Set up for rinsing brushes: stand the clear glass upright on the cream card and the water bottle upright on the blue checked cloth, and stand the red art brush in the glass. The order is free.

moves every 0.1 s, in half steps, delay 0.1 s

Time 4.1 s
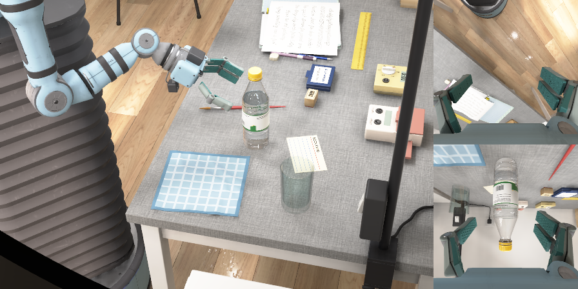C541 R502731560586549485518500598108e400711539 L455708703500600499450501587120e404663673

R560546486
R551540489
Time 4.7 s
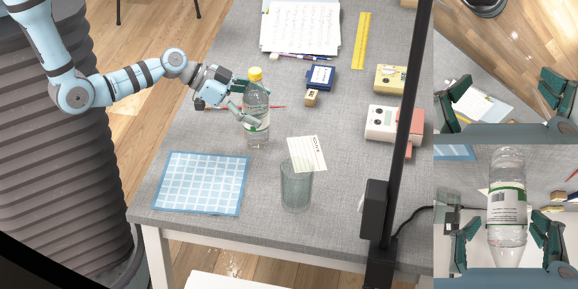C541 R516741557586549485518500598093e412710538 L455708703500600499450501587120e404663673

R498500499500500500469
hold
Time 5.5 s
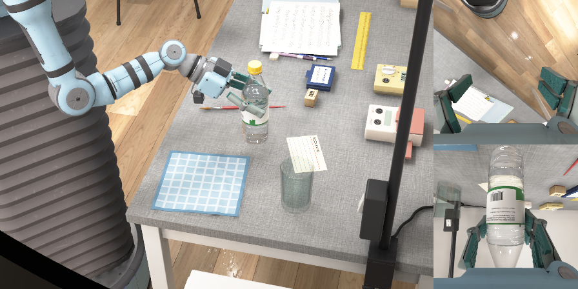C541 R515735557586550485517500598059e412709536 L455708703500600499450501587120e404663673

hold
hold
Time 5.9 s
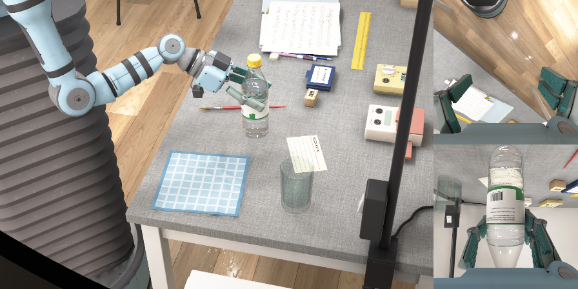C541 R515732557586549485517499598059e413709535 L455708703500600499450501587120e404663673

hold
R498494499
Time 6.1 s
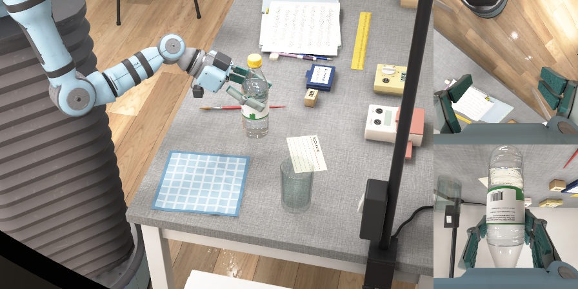C541 R515732557586549485517499598059e413709535 L455708703500600499450501587120e404663673

hold
hold
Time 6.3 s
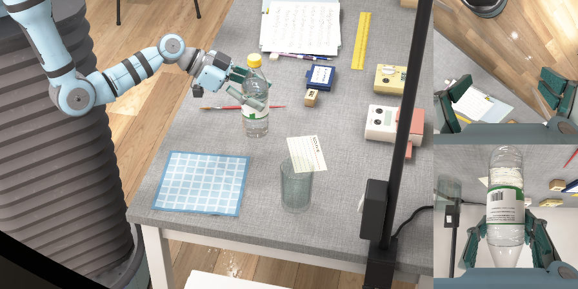C541 R515731557586549485517499598059e413709535 L455708703500600499450501587120e404663673

hold
R480490480
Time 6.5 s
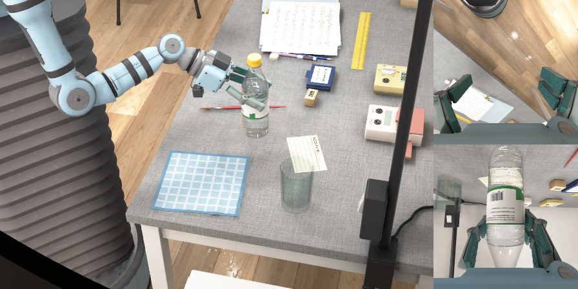C541 R515731557586549485517499598059e413709535 L455708703500600499450501587120e404663673

R461484456500502500500
R441486434
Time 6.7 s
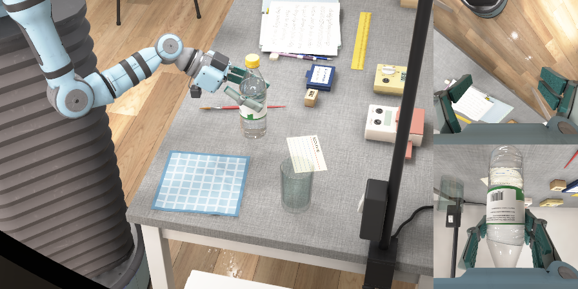C541 R513730555586550486517499599059e412709533 L455708703500600499450501587120e404663673

R432494424
R428498423498502499500
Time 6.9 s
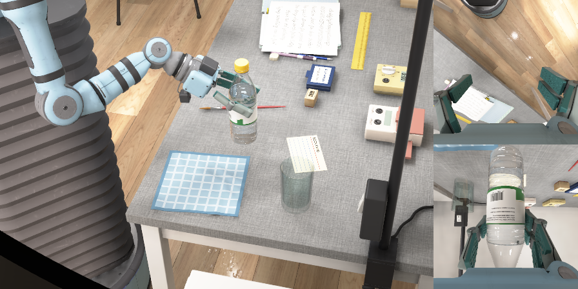C541 R506729548586549486517499598059e408707524 L455708703500600499450501587120e404663673

R429502425
R432510430
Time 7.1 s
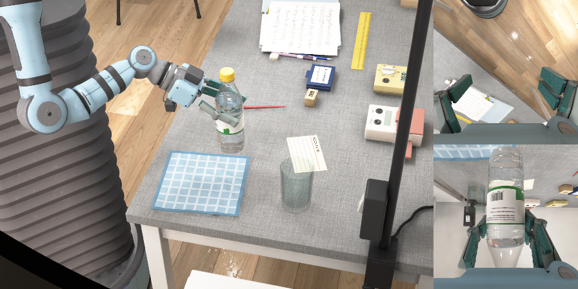C541 R498729540586549486517499598059e403703513 L455708703500600499450501587120e404663673

R436516436
R443520445497500501500
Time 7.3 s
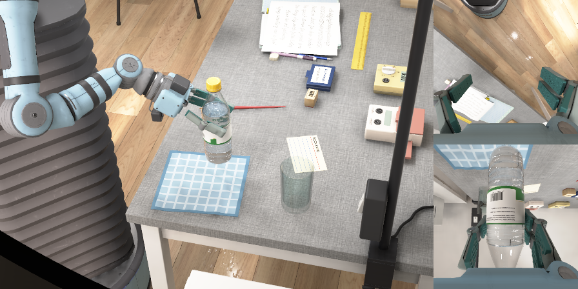C541 R491731533586549485517499598059e398697503 L455708703500600499450501587120e404663673

R451528454
R468534471
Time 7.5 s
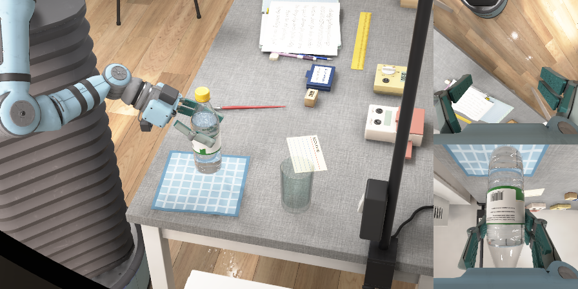C541 R486733528586549486517499599059e395692496 L455708703500600499450501587120e404663673

R486536486
R494530498
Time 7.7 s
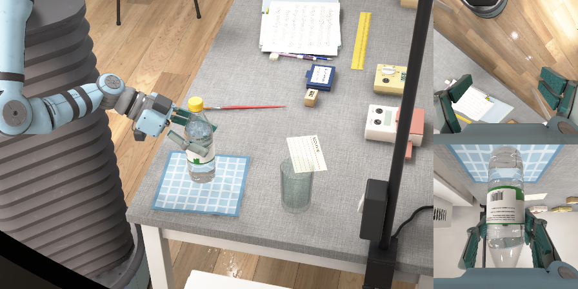C541 R483737525586549485517500599059e391690494 L455708703500600499450501587120e404663673

R496520501
R496510501
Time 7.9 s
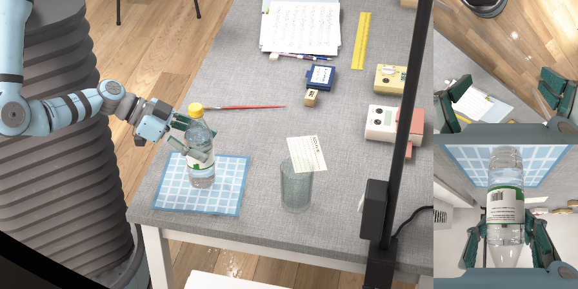C541 R483740525586549485518500598059e390692497 L455708703500600499450501587120e404663673

R497504501500500500540
R497500501500500500540
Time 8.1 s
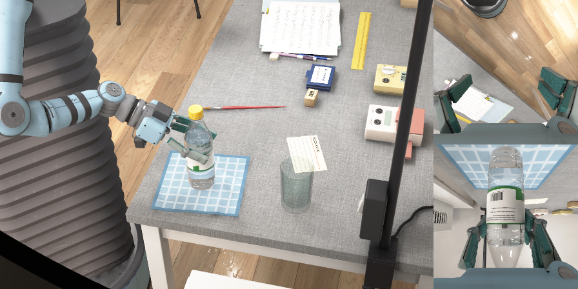C541 R483741525586549485517500598059e389692497 L455708703500600499450501587120e404663673

R500500500500500500540
R500500500500500500533
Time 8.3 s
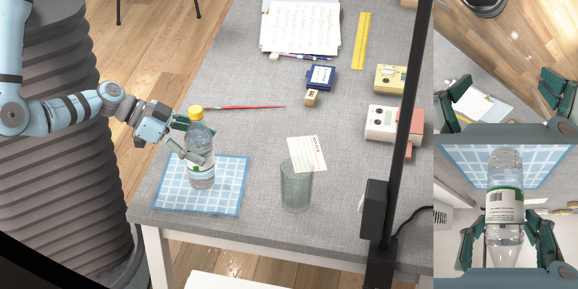C541 R483741525586549485517500598084e389693498 L455708703500600499450501587120e404663673

hold
hold
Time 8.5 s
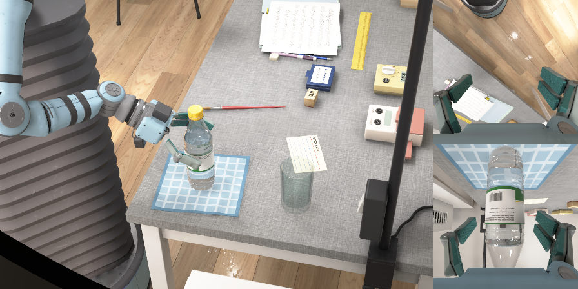C541 R483741525586549485518500598108e389693498 L455708703500600499450501587120e404663673

hold
hold
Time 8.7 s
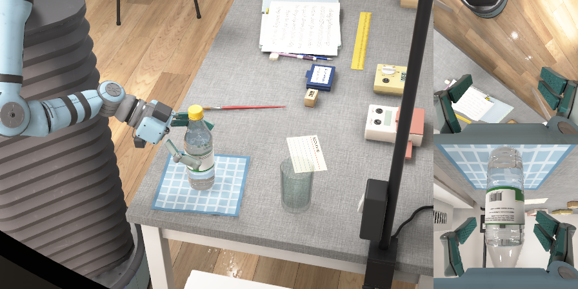C541 R483741525586549485518500598108e389693498 L455708703500600499450501587120e404663673

hold
hold
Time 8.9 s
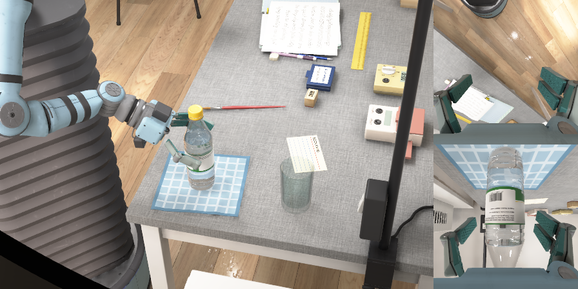C541 R483741525586549485518500598108e389693498 L455708703500600499450501587120e404663673

R501502498
hold
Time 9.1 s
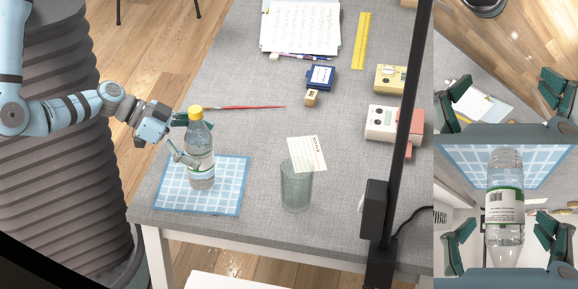C541 R483741525586549485518500598108e389693498 L455708703500600499450501587120e404663673

R501500498
hold
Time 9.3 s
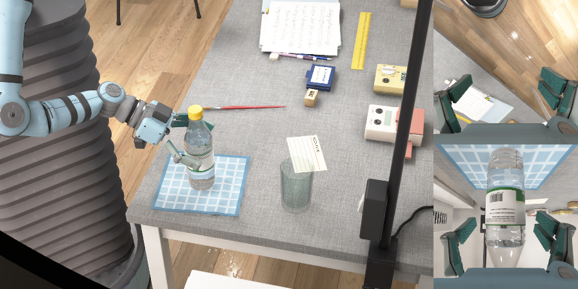C541 R483741525586549485517500598108e389693498 L455708703500600499450501587120e404663673

hold
R480478503498502506500
R465452509496506511500
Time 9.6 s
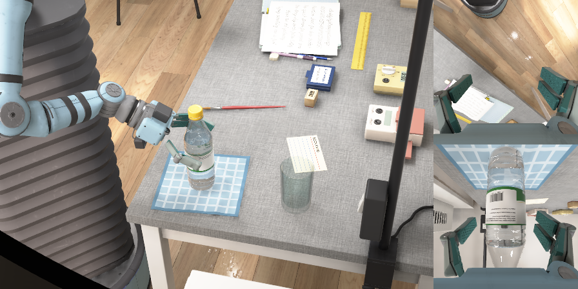C541 R483741525586549485518500598108e389693497 L455708703500600499450501587120e404663673

R475434510492508516500
R499426508491510518507
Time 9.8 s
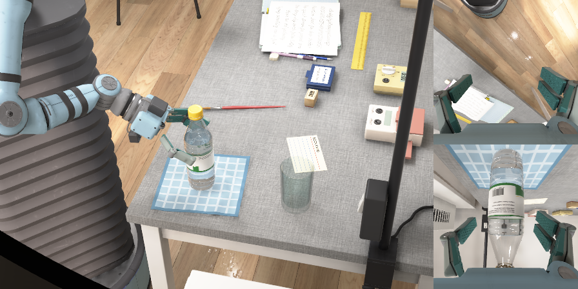C541 R480738525584551484518501598108e389690495 L455708703500600499450501587120e404663673

R530426505491512520500
R556432499492512523500
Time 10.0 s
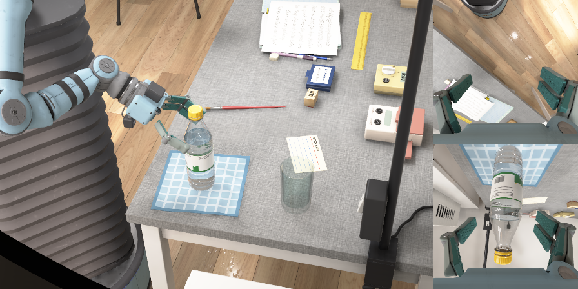C541 R478731526580556480521505598108e394688493 L455708703500600499450501587120e404663673

R579442494494510523500
R590448488496508522500
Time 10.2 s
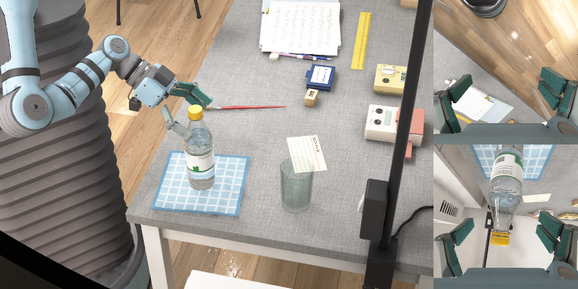C541 R483722526574563474525510596115e407686492 L455708703500600499450501587120e404663673

R593458478501506522500
R592468470505504521500
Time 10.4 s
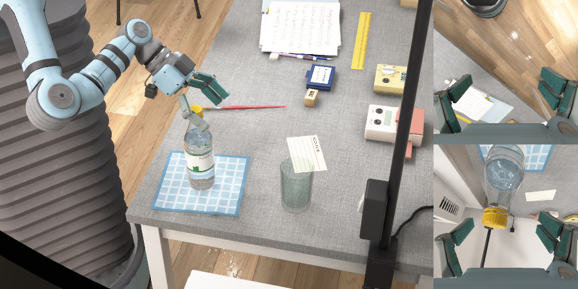C541 R493717525567568471527514595115e420682492 L455708703500600499450501587120e404663673

R589478460508502518500
R590484452513498517500
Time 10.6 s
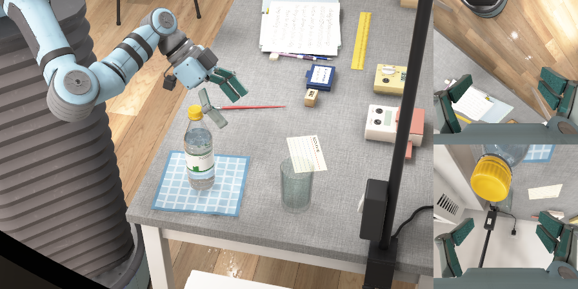C541 R502715522561574470528515595115e429677493 L455708703500600499450501587120e404663673

R584494445518494515500
R574502444521492512500
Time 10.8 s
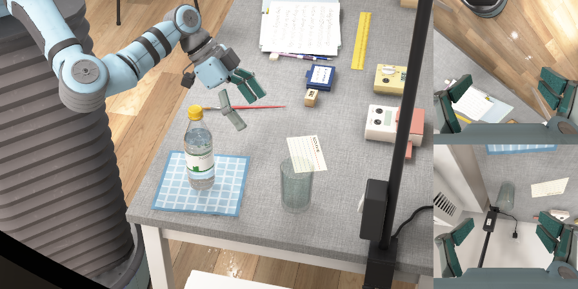C541 R512713517555579473527514595115e434672493 L455708703500600499450501587120e404663673

R557512455521490508500
R541518468518488504500
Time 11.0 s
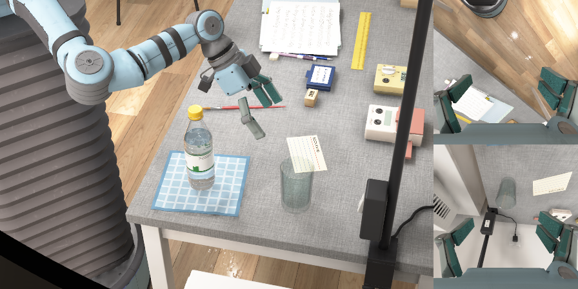C541 R519714511551584481524507597115e437668493 L455708703500600499450501587120e404663673

R523514483510492502500
R508506495504496499500
